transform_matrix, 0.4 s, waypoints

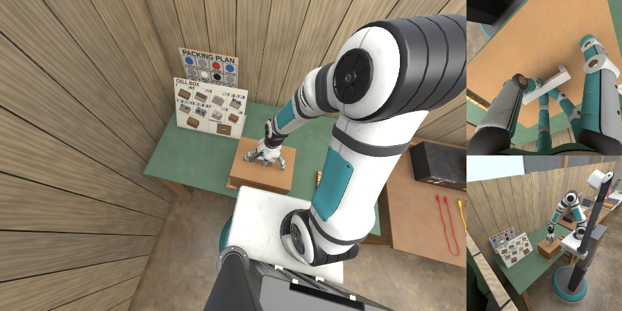R 372 138 204, 0 1 -100, 100 -2 0, 13, tips 0 -15 146, 89 -29 145, 9 11 147, -9 11 146, -89 -29 145. Base. Camera 1 203 965, 42 10 -90, 24 -97 0
matrix: 0.023 1.000 0.001 0.372 1.000 -0.023 0.008 0.138 0.008 0.001 -1.000 0.204; gripper: 0.013; thumb: 0.000 -0.015 0.146; index: 0.089 -0.029 0.145; middle: 0.009 0.011 0.147; ring: -0.009 0.011 0.146; little: -0.089 -0.029 0.145
base: 0.000 0.000 0.000

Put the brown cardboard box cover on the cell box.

matrix: 0.021 1.000 0.001 0.373 1.000 -0.021 0.008 0.137 0.008 0.001 -1.000 0.202; gripper: 0.000; thumb: 0.000 0.005 0.133; middle: 0.008 -0.003 0.140; ring: -0.008 -0.003 0.139
